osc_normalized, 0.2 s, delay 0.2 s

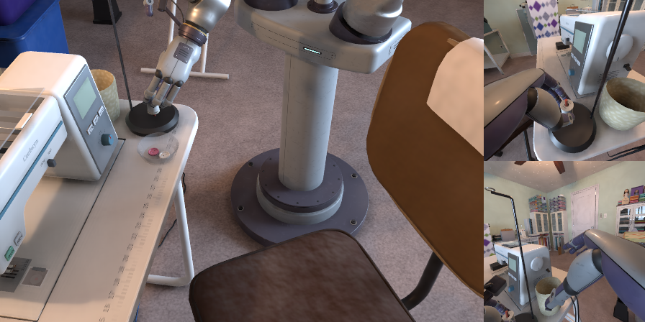R 510 -212 235, 72 33 -61, 66 -61 45, 106, tips 16 -12 136, 28 115 137, 5 116 138, -18 116 134. L 585 -63 79, 30 -41 -86, -83 -55 -3, 22, tips 17 -31 137, 24 -70 138, 6 -69 138, -13 -64 134. Camera 1170 690 753, -56 -47 -69, -63 77 -1

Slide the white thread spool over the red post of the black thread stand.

[0.000, 0.000, 0.000, 0.000, 0.000, 0.000, -1.00, 0.000, 0.000, 0.000, 0.000, 0.000, 0.000, 0.000, 0.000, 0.000, 0.000, 0.000, 0.000, 0.002, 0.001, -0.020, 0.000, 0.000, 0.000, 0.86, 0.000, 0.000, 0.000, 0.000, 0.000, 0.000, 0.000, 0.000, 0.000, 0.000, 0.000, 0.000]
